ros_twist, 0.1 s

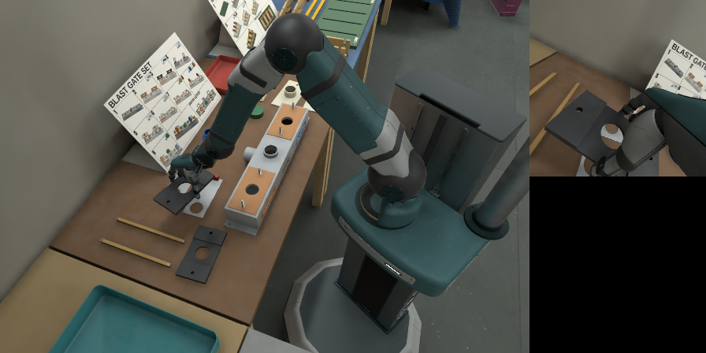R 342 -463 942, 21 3 -98, 23 -97 2, 58, tips 15 -1 125, 15 98 125, 6 45 63. Base. Camera 566 221 1801, -38 -50 -78, -76 64 -4

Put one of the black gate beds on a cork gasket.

twist: {linear: {x: -0.240, y: 0.055, z: 0.070}, angular: {x: -0.03, y: 0.05, z: -0.32}}
gripper: {position: 0.042}
thumb: {thumb_x: 0.000, thumb_y: 0.000, thumb_z: 0.000}
index: {index_x: 0.000, index_y: 0.000, index_z: 0.000}
middle: {middle_x: 0.000, middle_y: 0.000, middle_z: 0.000}
cmd_vel: {linear: {x: 0.000, y: 0.000}, angular: {z: 0.00}}
